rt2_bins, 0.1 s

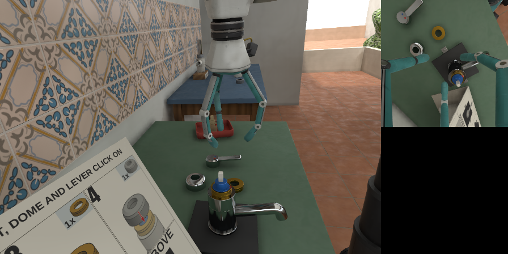R 459 -37 197, 0 -7 -100, -9 99 -7, 70, tips 0 -41 199, 37 21 199, -36 21 199. Base. Camera 596 433 426, -11 -92 -39, -98 15 -8

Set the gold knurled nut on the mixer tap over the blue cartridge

0 125 121 120 130 130 160 152 128 128 128 128 128 128 128 128 128 128 128 128
